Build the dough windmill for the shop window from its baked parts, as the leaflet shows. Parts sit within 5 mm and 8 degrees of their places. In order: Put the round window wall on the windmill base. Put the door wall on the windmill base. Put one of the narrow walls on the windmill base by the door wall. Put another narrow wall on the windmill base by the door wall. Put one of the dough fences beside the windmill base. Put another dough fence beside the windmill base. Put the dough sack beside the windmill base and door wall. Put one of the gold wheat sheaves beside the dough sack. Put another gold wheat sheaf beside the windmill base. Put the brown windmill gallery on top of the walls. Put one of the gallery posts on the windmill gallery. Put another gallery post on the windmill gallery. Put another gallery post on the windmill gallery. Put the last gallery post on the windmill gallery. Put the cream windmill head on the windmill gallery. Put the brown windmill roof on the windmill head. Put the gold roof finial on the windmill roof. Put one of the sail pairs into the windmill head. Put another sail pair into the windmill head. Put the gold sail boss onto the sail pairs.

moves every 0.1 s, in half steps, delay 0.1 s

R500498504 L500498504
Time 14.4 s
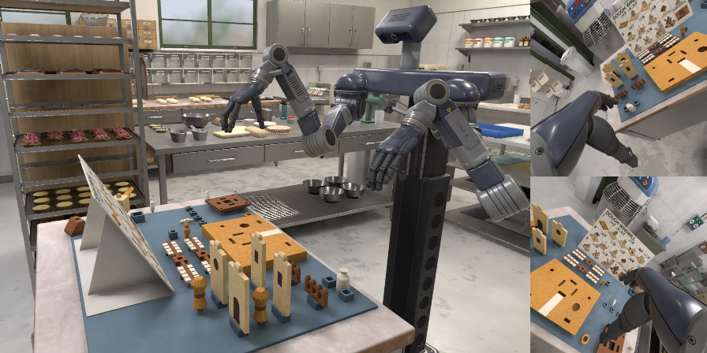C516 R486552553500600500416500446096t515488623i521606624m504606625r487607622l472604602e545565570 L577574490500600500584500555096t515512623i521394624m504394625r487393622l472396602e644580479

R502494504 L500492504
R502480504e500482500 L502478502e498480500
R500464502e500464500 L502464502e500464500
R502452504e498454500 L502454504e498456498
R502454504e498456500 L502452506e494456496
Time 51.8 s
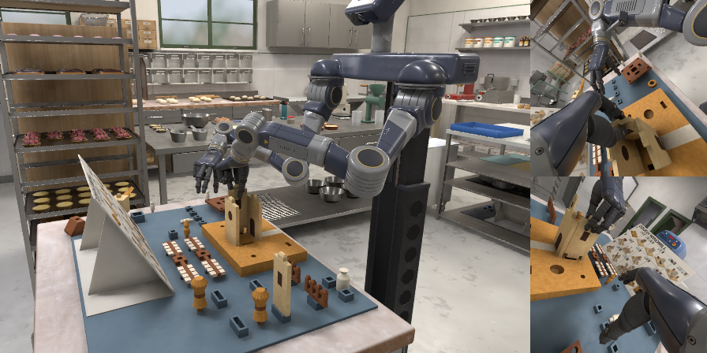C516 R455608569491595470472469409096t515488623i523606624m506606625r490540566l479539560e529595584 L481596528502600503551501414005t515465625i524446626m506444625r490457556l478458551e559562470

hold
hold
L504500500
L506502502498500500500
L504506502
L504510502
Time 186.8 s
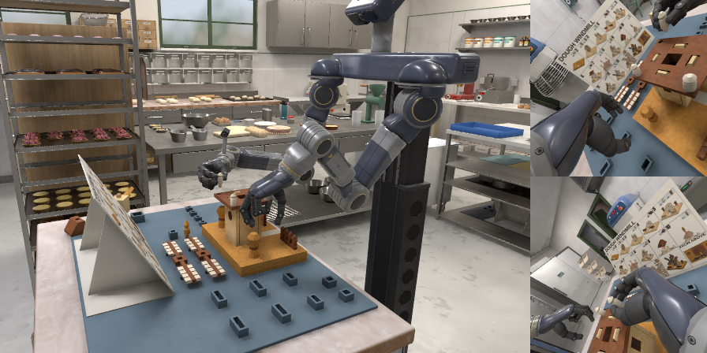C516 R467585529545506411411502455010t514533624i524558625m506559625r490543556l478542551e535604622 L501598480500600500600500504047t514485624i524422625m506422625r490460566l479461560e562594526

R502514494
hold
hold
R502504496498500496500
R500508492496500492500
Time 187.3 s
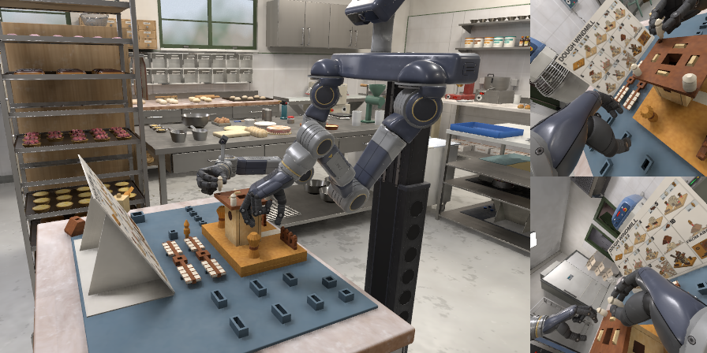C516 R467588527547500411411500453010t514533624i524558625m506559625r490543556l478542551e535604621 L501598480500600500600500504047t514485624i524422625m506422625r490460566l479461560e562594526

R498510492496500490500
R498508494498500492500
R500506496498500496500
hold
hold
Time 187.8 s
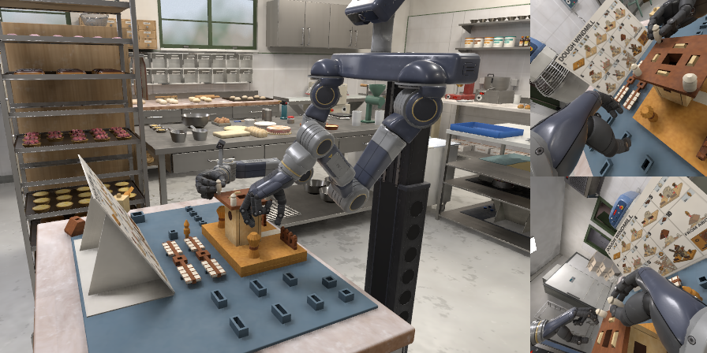C516 R467590525546494412412504453010t514533624i524558625m506559625r490543556l478542551e534604621 L501598480500600500600500504047t514485624i524422625m506422625r490460566l479461560e562594526

R502490502502500500500
R502484502504500502500
R502490502506500504500
R502498502506500504500
hold
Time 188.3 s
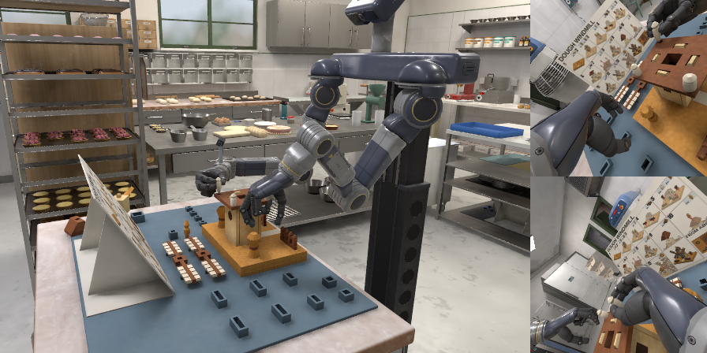C516 R467588526546496412412504453010t514533624i524558625m506559625r490543556l478542551e533603621 L501598480500600500600500504047t514485624i524422625m506422625r490460566l479461560e562594526

R502500502
hold
hold
R502498502502500502500
R502500504504500504500
R502508502
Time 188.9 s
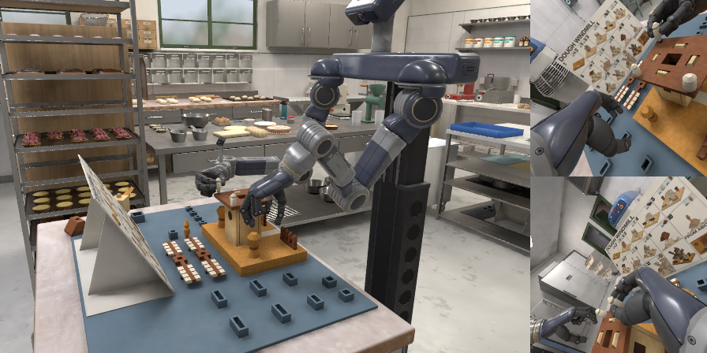C516 R466589526546499411412504454010t514533624i524558625m506559625r490543556l478542551e533603621 L501598480500600500600500504047t514485624i524422625m506422625r490460566l479461560e562594526

R504514500
R504510500
hold
hold
hold
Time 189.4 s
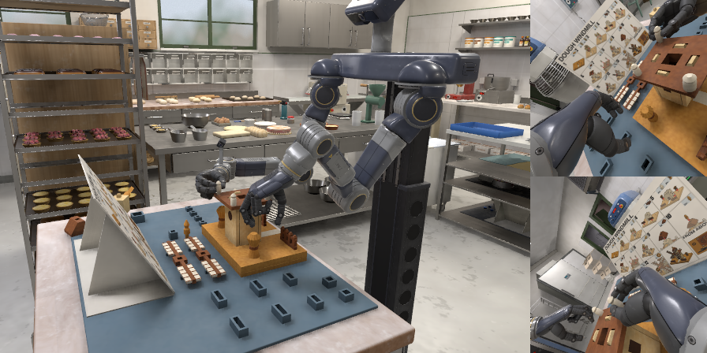C516 R466591526546500411412504454010t514533624i524558625m506559625r490543556l478542551e534604621 L501598480500600500600500504047t514485624i524422625m506422625r490460566l479461560e562594526

R502504502
R502508500
R502506500
hold
hold
Rt501511497i499494498m500494497 L514506506498500508500
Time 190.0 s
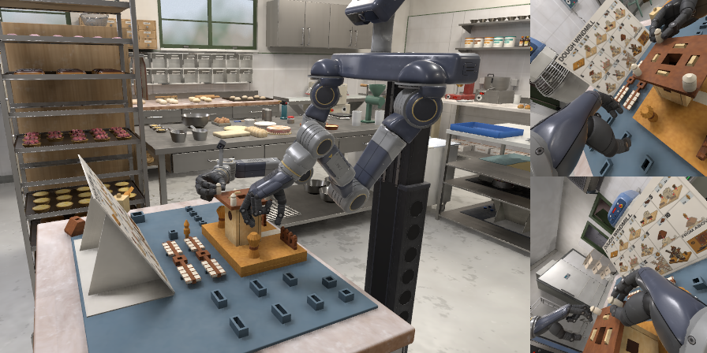C516 R466592526546500411412504454010t514533624i524558625m506559625r490543556l478542551e534604621 L501598480500600500600500504047t514485624i524422625m506422625r490460566l479461560e562594526

Rt500504499i500498499m500498499 L526516512498500516500e548526520
Rt500499500i500501500m500501500 L538524518500500522500
R502498504t500498500i500502500m500502500 L544528520500500524500
R494500524502500502500t500497500i500503500m500503500e494498512 L546530518498500526500
R486502548506500502500t500496500i500504500m500504500 L542528518498500526500
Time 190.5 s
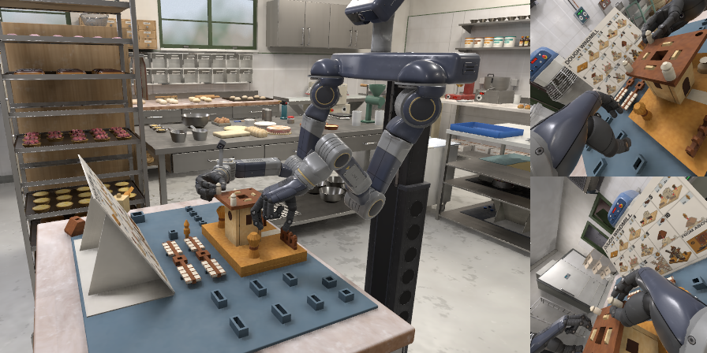C516 R466592527547500411412504453014t514531624i524559625m506560625r490543556l478542551e534603621 L507602484485599499599515504047t515485624i524422625m506422625r490460566l479461560e578602529

R490506568516502506500t501490500i500513500m500512500r500498504l501498504 L534522516500500520500
R500510576526504510500m500511500l500499503 L526514512500500514500
R506516578532504512500r500498507l501498505 L514508506500500508500
R510516578534502514500r500500504l500500503
R510516578534502514500r500500504l500500503
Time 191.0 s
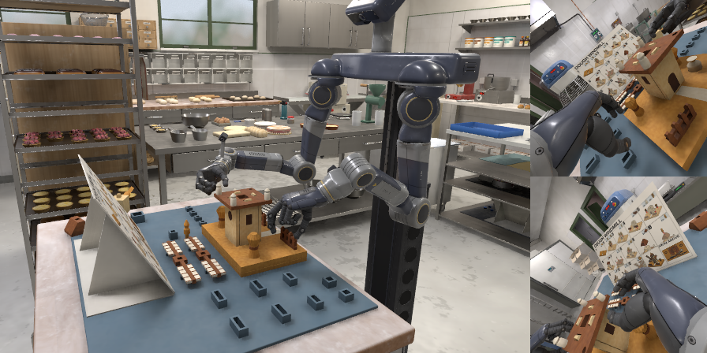C516 R465595544543519412410506457037t515521624i524572625m507573625r490541560l478540555e538604625 L514607487469595498595531504047t514485624i524422625m506422625r490460566l479461560e608606525

R508516578534504514500r500500502l500500502 L502500500
R510516578534504514500r500500502
R512516578534502512500r500500502l500500501
R512516578534502512500l501500501
R510518576534502514500r500499501
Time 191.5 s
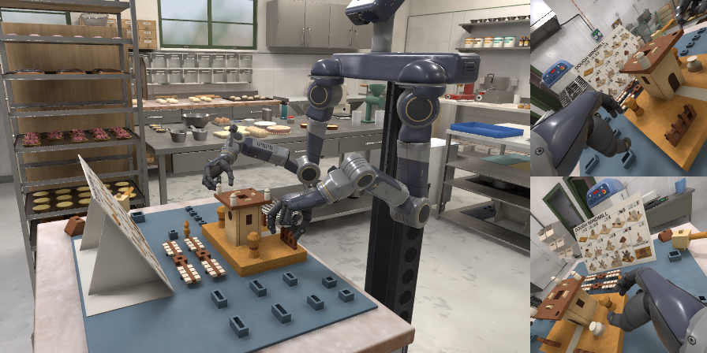C516 R467601566536551422408507463038t515520624i524573625m507573625r490541565l478540558e543605626 L514608487469595498595531504047t514485624i524422625m506422625r490460566l479461560e608606525

R510518576534502514500
R512518576534502514500l500499501
R512516576534504514500
R512516574534504512500
R512518574534504512500
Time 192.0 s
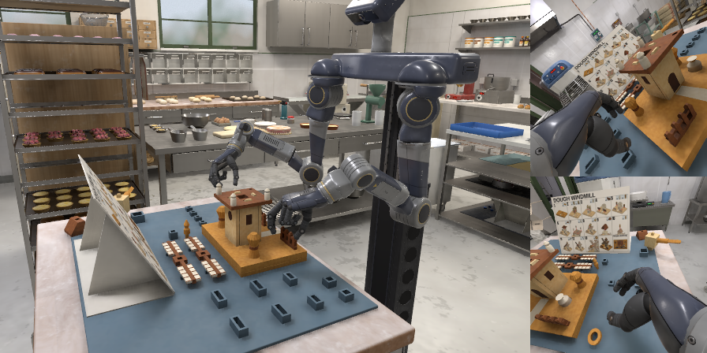C516 R469608588525577441405506468038t515520624i524573625m507573625r490540566l479539559e547606625 L514608487469595498595531504047t514485624i524422625m506422625r490460566l479461560e608607525

R510520574534502512500
R510518574534502514500
R510518574534504514500
R512520574534504512500
R512520572534504512500
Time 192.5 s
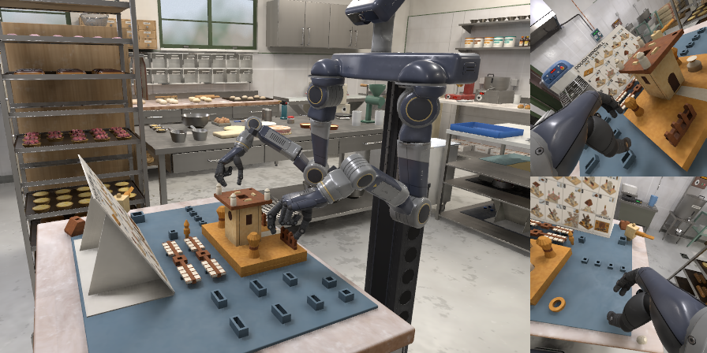C516 R471614609513594468404504474038t515520624i524573625m507573625r490540566l479539560e552606622 L514608487469595498595531504047t514485624i524422625m506422625r490460566l479461560e608607525

R510518570532504512500
R510518566530504512500
R508516552526502510500
R506510540520502508500
R504504522
